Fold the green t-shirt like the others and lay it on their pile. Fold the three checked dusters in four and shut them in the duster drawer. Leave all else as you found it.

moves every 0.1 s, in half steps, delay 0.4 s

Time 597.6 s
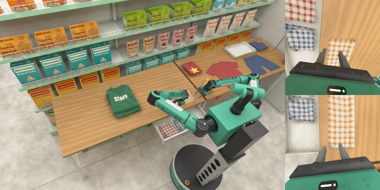C550 R655863554458591504445471578042e770794552 L598862527490597520459477588042e532771470

hold
R502500500502494498500 L493492514500508500500
R502500500505486495500 L485484529498516500504
R504498499507478495500 L480478543496524501500
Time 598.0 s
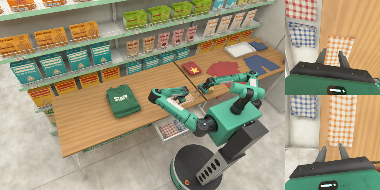C550 R654860555464593504439473575042e766790554 L600859530492598516458482589042e534768472

R504498499509474492505 L480476551495530503500
R504500499509472492500 L480476555495534503500
R504500499511472492500 L485478556496534501500
R502500500511472492497 L489482555496532501500
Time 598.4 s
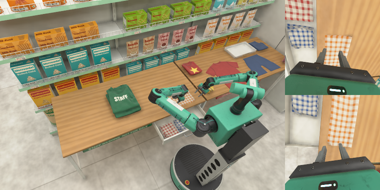C550 R655860556465594504435473571042e765790555 L598858533493598516464482591042e534767472

R502498500511472492500 L494486552495532503500e526500529
R502500500509472492500e483488507 L498490551495534503500e529500531
R502500500508470490500 L502490549496534501500
R502498502510470490500 L507494544496534501500
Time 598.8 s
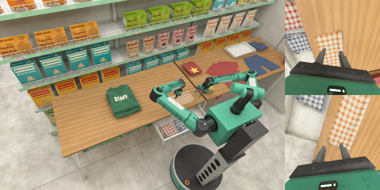C550 R656860556470595504419473552046e763789556 L594852546495599513489486598046e536766474

R502498500511472492503 L510496541496534503504
R500498500509472492500 L516496538495532503500
R500498500509472492500 L519496535495532503500
R500498502511472492500 L522498528496532501500
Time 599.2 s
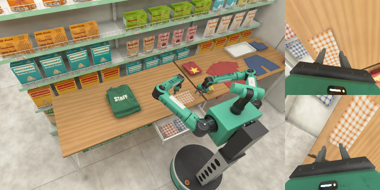C550 R656860557476597504408476531044e760786557 L594851558497599510515491598046e541766480

R500500502511472492500 L523498522496534501500e535508530
R500502500507474493500 L530502518494534501500
R498504500503476493504 L540506518494532501500
R496508501501476494500e481496506 L551518522494532499503
